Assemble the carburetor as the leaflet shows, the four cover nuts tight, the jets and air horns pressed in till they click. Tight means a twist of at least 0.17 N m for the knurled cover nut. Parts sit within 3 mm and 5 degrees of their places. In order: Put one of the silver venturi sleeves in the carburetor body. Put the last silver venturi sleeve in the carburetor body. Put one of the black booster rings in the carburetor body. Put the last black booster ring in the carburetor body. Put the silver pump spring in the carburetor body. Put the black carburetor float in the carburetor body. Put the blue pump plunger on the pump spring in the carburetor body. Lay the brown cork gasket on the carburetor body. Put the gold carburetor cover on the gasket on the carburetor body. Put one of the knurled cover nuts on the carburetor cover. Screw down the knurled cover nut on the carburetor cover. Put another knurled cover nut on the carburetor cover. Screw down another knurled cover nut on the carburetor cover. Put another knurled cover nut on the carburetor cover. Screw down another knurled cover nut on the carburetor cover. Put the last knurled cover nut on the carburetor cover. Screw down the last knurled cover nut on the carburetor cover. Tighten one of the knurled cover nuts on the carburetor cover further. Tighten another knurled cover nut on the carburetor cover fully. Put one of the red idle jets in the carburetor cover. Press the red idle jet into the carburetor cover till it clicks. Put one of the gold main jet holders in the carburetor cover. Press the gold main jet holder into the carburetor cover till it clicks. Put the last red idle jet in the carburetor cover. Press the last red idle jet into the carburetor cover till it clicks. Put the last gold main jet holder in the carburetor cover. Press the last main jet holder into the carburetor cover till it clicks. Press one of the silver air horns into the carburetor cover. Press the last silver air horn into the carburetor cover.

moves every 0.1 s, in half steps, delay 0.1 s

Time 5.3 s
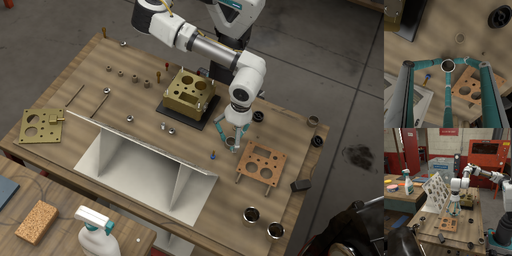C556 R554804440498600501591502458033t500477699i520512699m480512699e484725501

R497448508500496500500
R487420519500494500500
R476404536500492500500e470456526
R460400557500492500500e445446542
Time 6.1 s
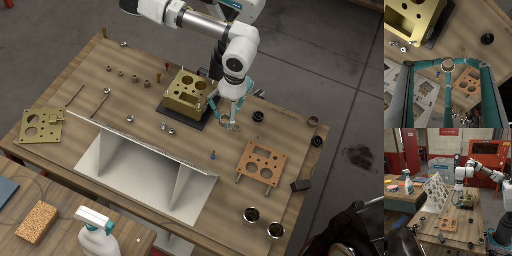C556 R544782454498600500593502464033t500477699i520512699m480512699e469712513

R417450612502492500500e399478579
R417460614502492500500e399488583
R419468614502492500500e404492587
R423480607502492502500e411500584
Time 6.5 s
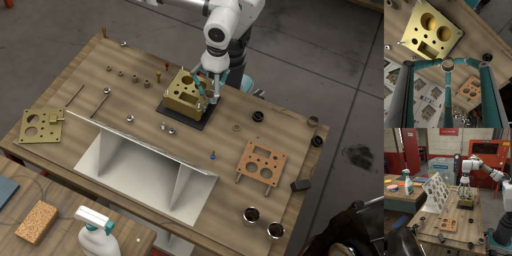C556 R531774471498600499595502468033t500477699i520512699m480512699e453709526

R432492597502492502500e421508577
R445508582e434514565
R458522565502494500500e447522548
R475530544502494500500e462520533
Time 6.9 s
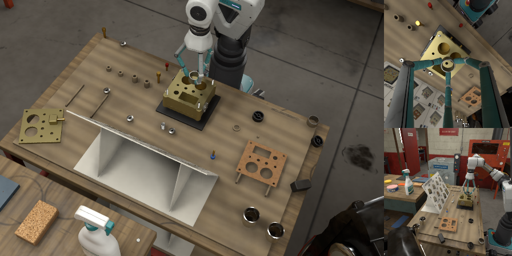C556 R519774486498600499596502472033t500477699i520512699m480512699e442709537

R488532527e475524514
R495524510502496502500e488516503
hold
hold
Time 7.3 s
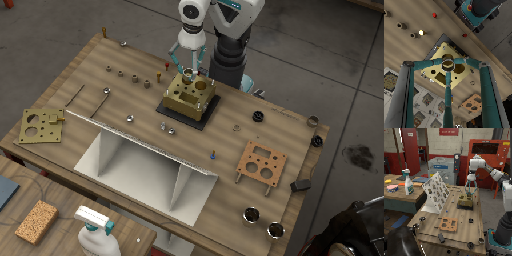C556 R517778490498600500597502475033t500477699i520512699m480512699e439712539

hold
hold
Rt500510498i486491495m513490495
hold
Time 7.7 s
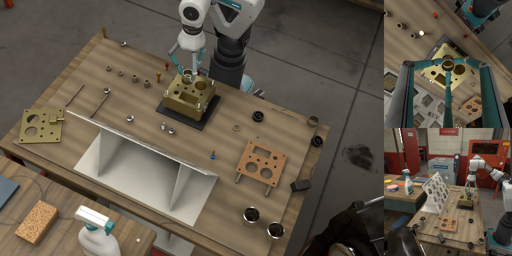C556 R516779490497600500597503475033t500477699i520512699m480512699e439712539

hold
hold
R502500502
R502502504
R502506504
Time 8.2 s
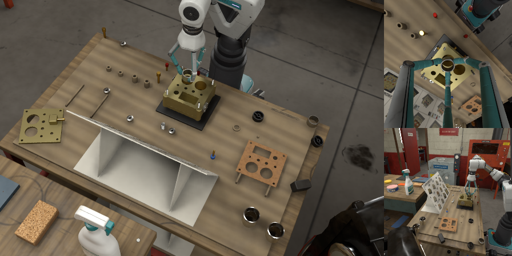C556 R516779491497600500597503475033t500476699i519511699m480511699e439712539

R502508504
R502510502
R502512502
R502512502
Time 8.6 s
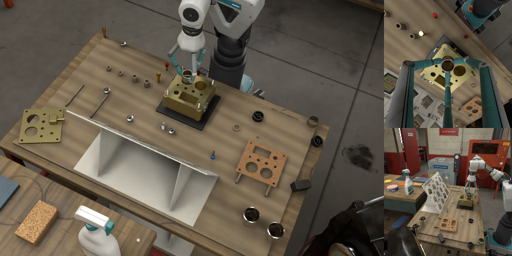C556 R516781491497600500597503475033t500476699i519511699m480511699e439713539

R504512502
R504512502
R504512502
R502510502
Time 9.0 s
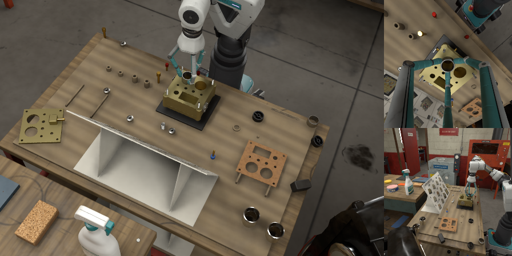C556 R516783491497600500597503475033t500476699i519511699m480511699e439714538

R502506502i488491496m514492495
hold
hold
Rt500508498i490494497m510493497
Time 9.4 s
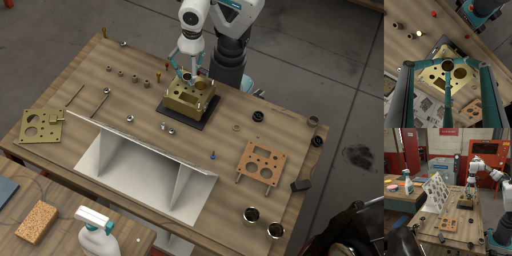C556 R516784491497600500597503475033t500476699i520511699m480511699e438714538

R502500502t500503499i497498499m503498499
Rt500499500i500501500m499500500
R502494502t500499500i501500500m499500500
R504476500500498500500t500498500i502500500m499501500
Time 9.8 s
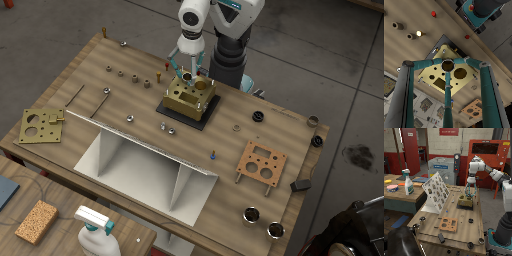C556 R516784491497600500597503475037t500475699i520512699m478512699e438715538

R506452496500496500500t500499500i501500500m501500500
R507438491500492500500t500497500i503502500m498501500
R509436489500492500500t500493500i507504500m493504500e510476505
R508454493500492500500t500493500i507504500
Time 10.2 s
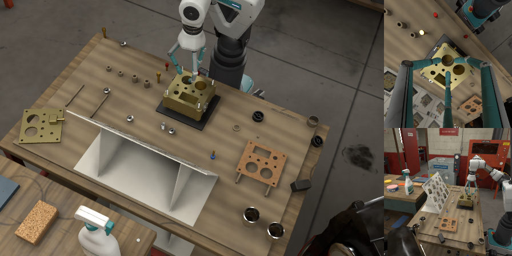C556 R517776490497600500598503478045t500471699i525514699m475514699e440712538

hold
R504488500
hold
hold
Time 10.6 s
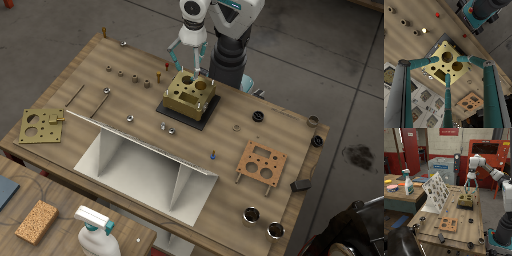C556 R517773490498600500598502480054t500466699i529517699m471517699e441710539

hold
hold
B498504500
B496512500
B492522500
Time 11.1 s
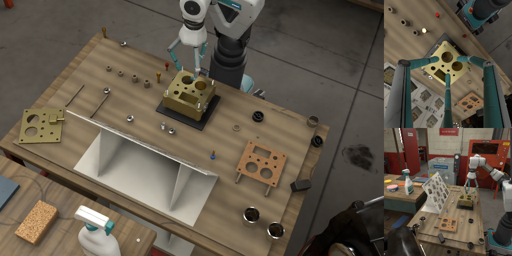C556 R518773490498600500598502480054t500466699i529517699m471517699e443710538

B489531500
B486539499
B484545499
B481551499
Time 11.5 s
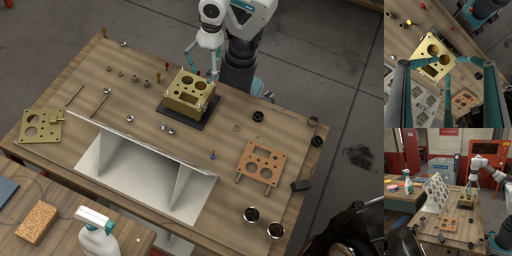C556 R536773486497600500598502480054t500466699i529517699m471517699e460709534

B479556500
B478560500
B477563499
B476565499
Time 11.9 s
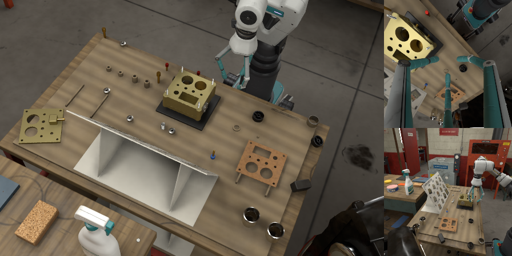C556 R562773481497600500598503480054t500466699i529517699m471517699e487709530

B476566500
B476566500
B477564499
B478560499
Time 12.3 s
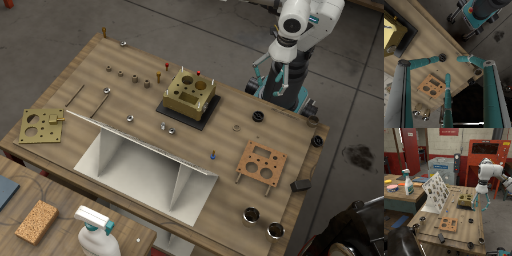C556 R592773476497600500598503480054t500466699i529517699m471517699e516710525

B479555500
B481550500
B484543500
B487536499
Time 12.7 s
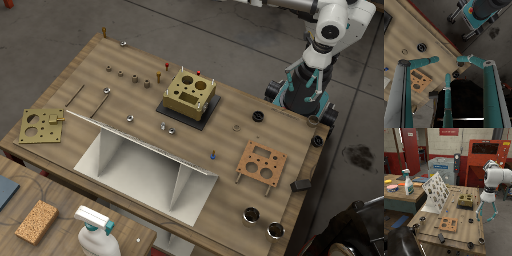C556 R615773472497600500598503480054t500466699i529517699m471517699e538710522

B490529499
B493520500
B496511500
hold
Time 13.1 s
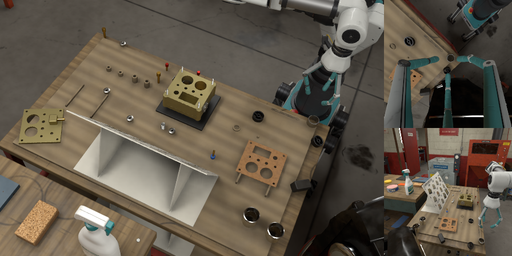C556 R625773470497600500598503480054t500466699i529517699m471517699e547710520

hold
hold
hold
hold
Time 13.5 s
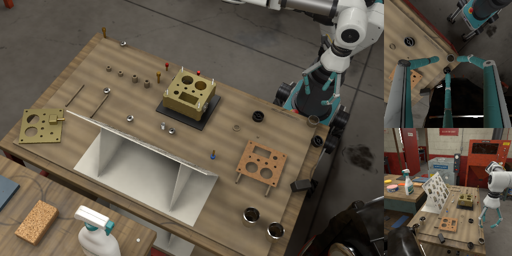C556 R623773470498600500598502480054t500466699i529517699m471517699e547710520

hold
R508518495500496500500
R510538493500494500500
R513562489500490500500
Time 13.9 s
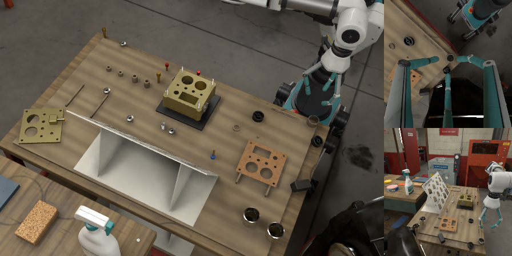C556 R624775470498600500598502481054t500466699i529517699m471517699e547711519

R517578487500490500500
R519584487500490500500e498546470
R519586487500490500500t500498500i502501500m498501500e500542472
R515578489500490500500e498542476
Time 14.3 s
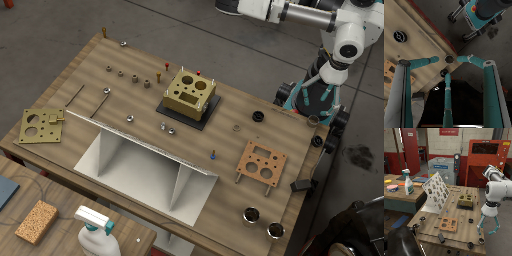C556 R626788467498600500599502486055t500466699i529517699m470517699e548717514

R514568493498490500500t500497500i503502500m498502500
R510552495498492500500m498501500
R506538498498494500500
R504522500
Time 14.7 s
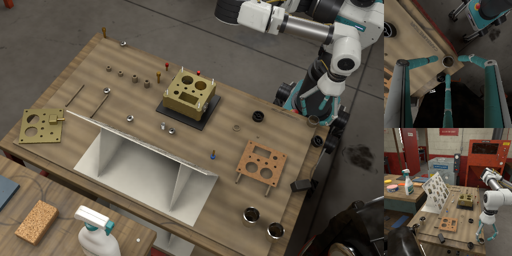C556 R627798466498600500600502491061t500463699i532519699m468518699e548723511

hold
hold
hold
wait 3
R502508500
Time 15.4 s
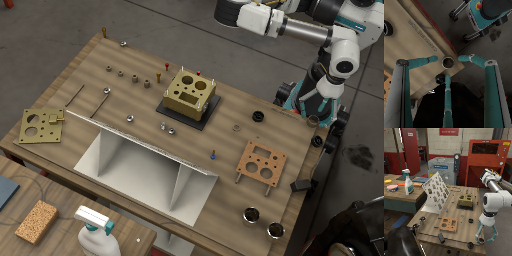C556 R628799466498600499600502492061t500463699i532519699m468518699e547724510

R502520498t500502500i498499500m502499500
R504528498t500505500i496498500m504498500
R504530498m504498500
R504522500t500501500i499500500m501500500
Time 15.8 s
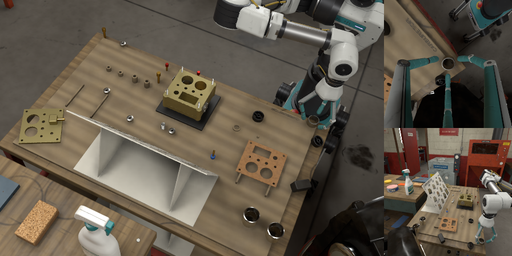C556 R628803466498600500600502492053t500467699i529517699m471517699e547726510

Rt500505499i494496499m506496499
Rt500501500i499499500m501499500
Rt500503500i497498500m504498500
Rt500507499i492496498m508495498
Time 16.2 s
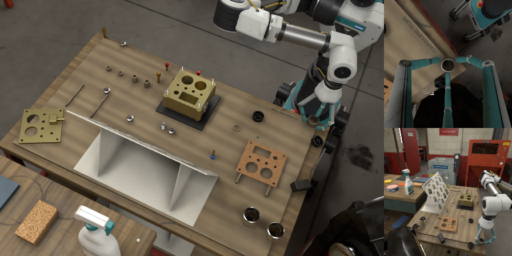C556 R628805466498600499600502492047t500470699i526515699m474515699e547727509

Rt500504500i497498500m504498500
Rt500503501i495497501m503499501
Rt500501500i499499500m501500500
R502498500t500505498i494496498m507496498
Rt500506498i493496498m508495498
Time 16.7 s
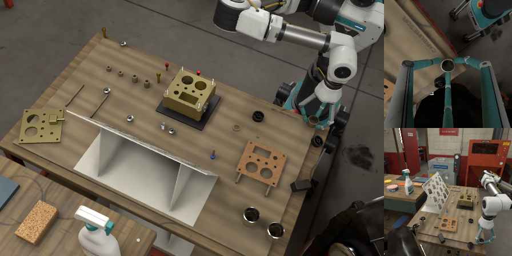C556 R628805466498600499600502492036t500475699i521513699m479512699e547727509

Ri492495498m508495498
Rt500507499i491494498m508495498
Rt500508498i490494497m509494497
Rt500509498i489493497m510494497
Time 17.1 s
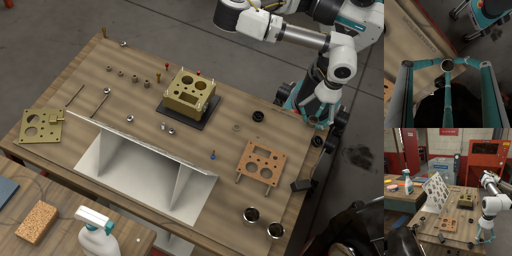C556 R628805466498600499600502492035t500475699i521512699m480511699e547727509

hold
hold
R490480503
R476462506
R449444511
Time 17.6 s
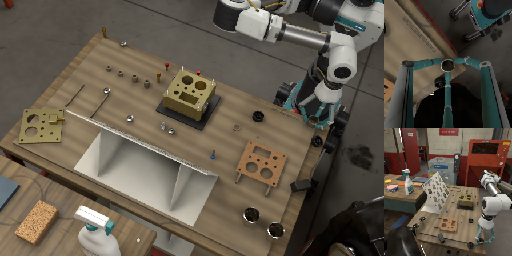C556 R627804466498600499600502492035t500475699i521512699m480511699e546726511

R423436517e457480571
R401430521e444482592
R387428524e441488602
R379430524e447496602
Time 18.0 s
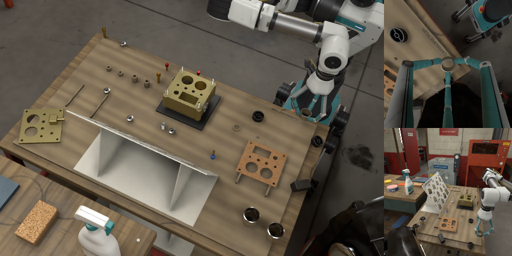C556 R614794468498600499600502492035t500475699i521512699m480511699e538723523

R375434526e449502604
R371438527t500508498i490492497e457504601
R369440527
R365446527
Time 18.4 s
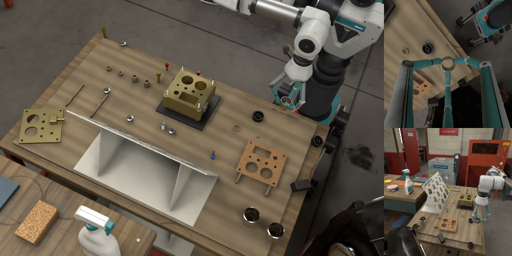C556 R594784472498600499600502492035t500475699i521512699m480511699e531723540

R365450527
R364454529
R364454529e479520578
R364458531e483518575
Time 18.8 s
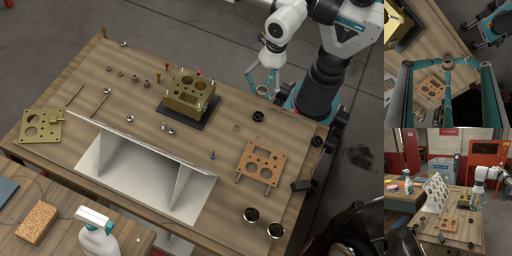C556 R572776476498600499600502492035t500475699i521512699m480511699e526726554

R364462531e487516569
R364470531e490508565
R366480529e494506559
R371494527e493510551
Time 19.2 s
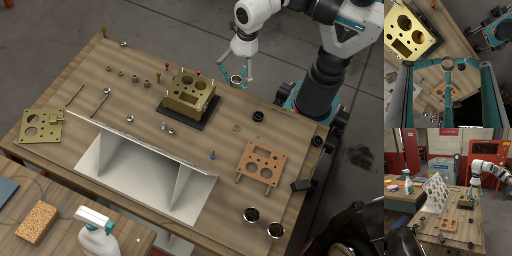C556 R550771481498600499600501492035t500475699i521512699m480511699e524728565

R383508526e495518544
R407524520i490491496
R433536514
R460540509
